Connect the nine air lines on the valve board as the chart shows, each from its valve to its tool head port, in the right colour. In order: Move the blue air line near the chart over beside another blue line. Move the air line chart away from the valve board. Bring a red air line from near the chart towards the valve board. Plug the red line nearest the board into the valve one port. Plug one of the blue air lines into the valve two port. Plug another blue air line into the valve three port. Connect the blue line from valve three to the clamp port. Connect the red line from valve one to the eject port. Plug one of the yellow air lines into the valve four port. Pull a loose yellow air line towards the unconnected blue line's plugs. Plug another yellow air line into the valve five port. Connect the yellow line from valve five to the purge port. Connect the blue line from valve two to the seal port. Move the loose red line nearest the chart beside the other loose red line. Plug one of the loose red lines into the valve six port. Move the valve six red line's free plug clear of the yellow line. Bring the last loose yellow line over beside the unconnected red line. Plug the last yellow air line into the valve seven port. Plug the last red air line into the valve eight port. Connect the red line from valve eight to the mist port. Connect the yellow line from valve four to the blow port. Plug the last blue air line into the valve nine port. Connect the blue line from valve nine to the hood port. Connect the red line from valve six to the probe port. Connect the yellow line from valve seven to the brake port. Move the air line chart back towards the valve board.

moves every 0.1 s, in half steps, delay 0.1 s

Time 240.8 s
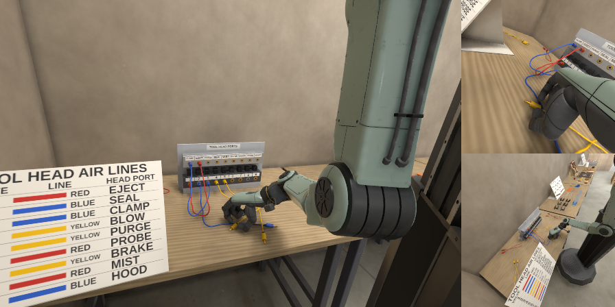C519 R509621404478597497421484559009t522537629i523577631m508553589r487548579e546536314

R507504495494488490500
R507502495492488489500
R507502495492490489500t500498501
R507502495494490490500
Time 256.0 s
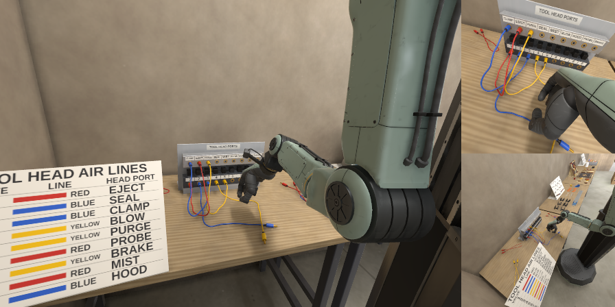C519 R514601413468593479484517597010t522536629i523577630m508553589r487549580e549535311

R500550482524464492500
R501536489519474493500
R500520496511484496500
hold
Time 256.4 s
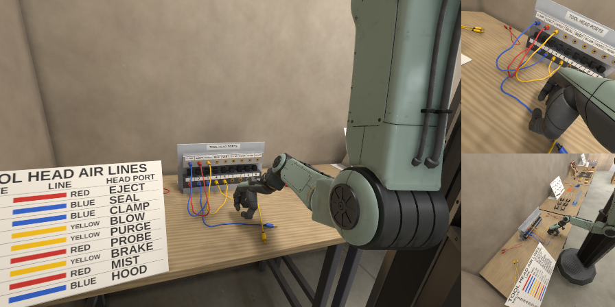C519 R514612409479597489458501591010t522536629i523577630m508553589r487549580e549535307

hold
R500500500
hold
R500508500
R498520499503500499500
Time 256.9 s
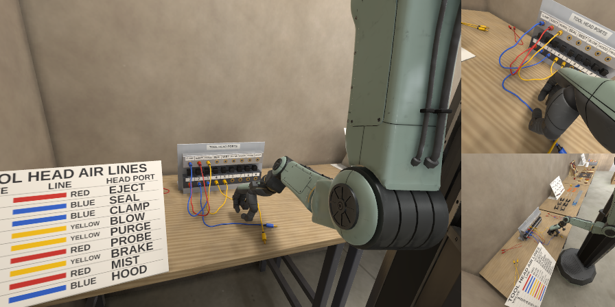C519 R514613409480597490456500590010t522536629i523577630m508553589r487549580e549535307

R498528499
R499532497500502500500
R501532498
R500528500
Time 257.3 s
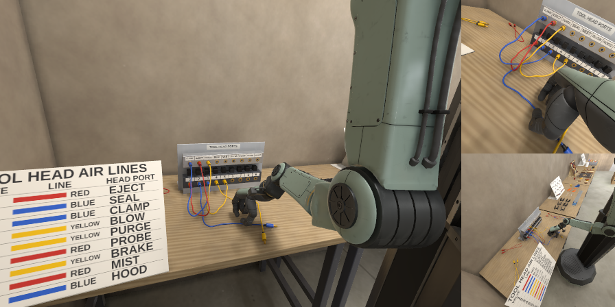C519 R514619409480597490456500590010t522536629i523577630m508553589r487549580e549535308

R500520500
hold
hold
R500502500
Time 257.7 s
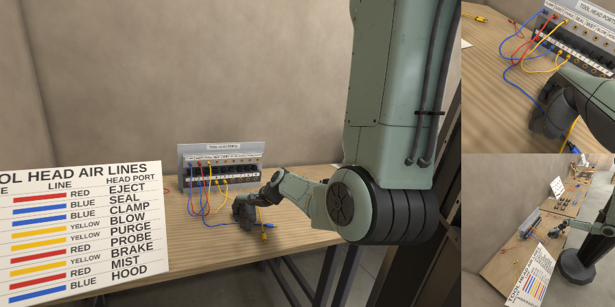C519 R514623409480597491457500590009t522536628i523577630m508553589r487549580e549535310

hold
Rt500502500i500497500
Rt500504500i501496500
Ri501495500
Ri501495500
Ri500495500
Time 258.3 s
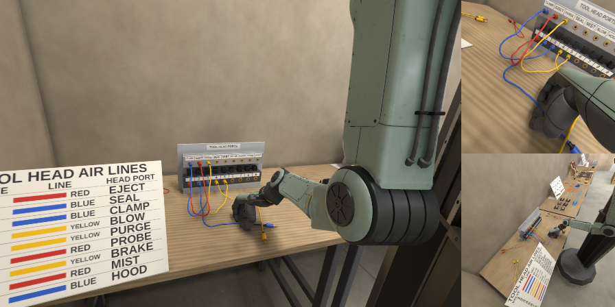C519 R514623408480597491457500590005t523539628i524574630m508553589r487549580e549535310

Ri500495500
Rt499502500i500495500
Rt500503500i501495500
Rt500504500i501495500
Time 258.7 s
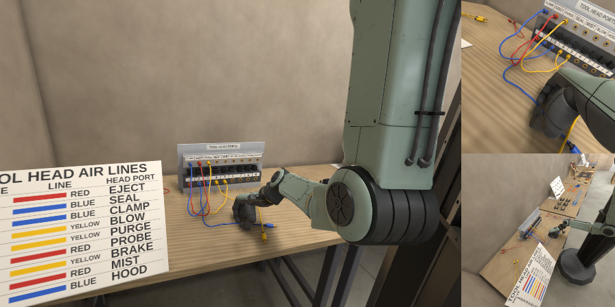C519 R514623409480597491457500590000t522541628i524568630m508553589r487549580e549535310

Rt500504501i501495500
Rt500503501i500496500
Rt500503501i500496499
Rt500504500i500496498
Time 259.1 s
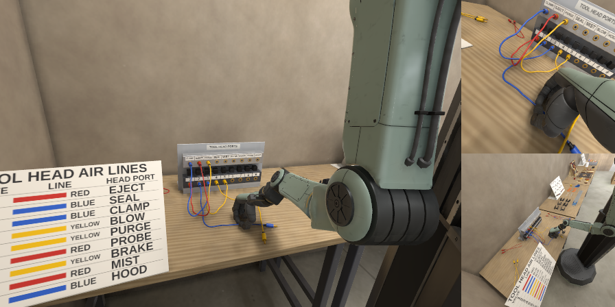C519 R514623409480597491457500590000t522545628i525563631m508553589r487549580e549535310

Rt500504500
Rt500501500i500498499
Rt501503498i501496497m500500499r500500498
Rt501506497i501493496m500500496r500500496
